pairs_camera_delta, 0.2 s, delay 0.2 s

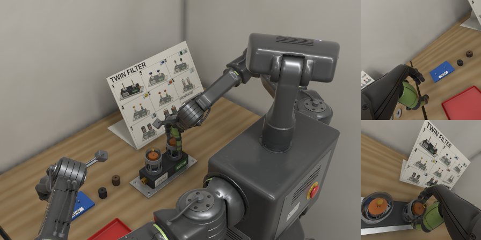R -21 74 1384, -1 78 63, -35 -59 73, 54, tips 15 10 124, 25 80 125, 6 79 125, -10 43 56, -22 42 51. L -316 221 1066, -1 78 62, 72 44 -53, 35, tips 15 -22 124, 24 -72 125, 7 -72 126, -10 -40 66, -21 -39 60. Base. Camera 1862, 1 -78 -62

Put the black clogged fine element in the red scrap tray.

R: position x=+0 y=+1 z=+0 rotation rx=+0.0 ry=+0.0 rz=+0.0 grip=+15 thumb thumb_x=+0 thumb_y=-5 thumb_z=+0 index index_x=-1 index_y=+8 index_z=+0 middle middle_x=+0 middle_y=+10 middle_z=+0 ring ring_x=+0 ring_y=-2 ring_z=+8 little little_x=+0 little_y=-1 little_z=+4 | L: position x=+0 y=+0 z=+0 grip=+1 thumb thumb_x=+0 thumb_y=+0 thumb_z=+0 index index_x=+0 index_y=+0 index_z=+0 ring ring_x=+0 ring_y=+0 ring_z=+0 little little_x=+0 little_y=+0 little_z=-1 | base forward=+0 left=+0 turn_left=+0.0
